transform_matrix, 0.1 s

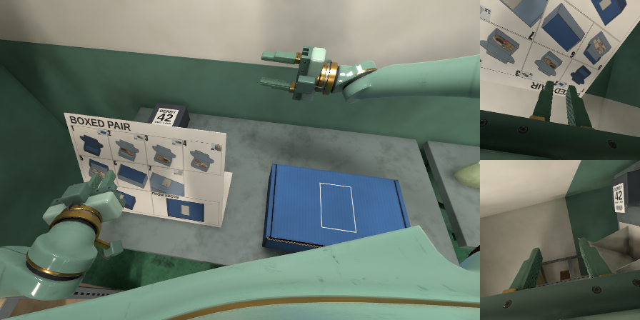R 532 -167 348, 47 88 -4, -2 -3 -100, 56. L 375 235 243, 90 3 -43, -6 100 -5, 20. Base. Head -12 57. Camera 93 -13 670, 53 -11 -84, -20 -98 0
right matrix: 0.883 -0.015 0.470 0.532 -0.470 -0.034 0.882 -0.167 0.003 -0.999 -0.037 0.348; gripper: 0.056
left matrix: -0.424 -0.060 0.904 0.375 -0.073 0.997 0.032 0.235 -0.903 -0.052 -0.427 0.243; gripper: 0.020
base: 0.000 0.000 0.000
head: -0.202 1.000

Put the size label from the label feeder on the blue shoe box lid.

right matrix: 0.883 -0.015 0.470 0.532 -0.470 -0.033 0.882 -0.168 0.002 -0.999 -0.036 0.348
left matrix: -0.424 -0.060 0.904 0.376 -0.072 0.997 0.032 0.234 -0.903 -0.052 -0.427 0.243
base: 0.005 0.009 0.016
head: -0.205 0.998
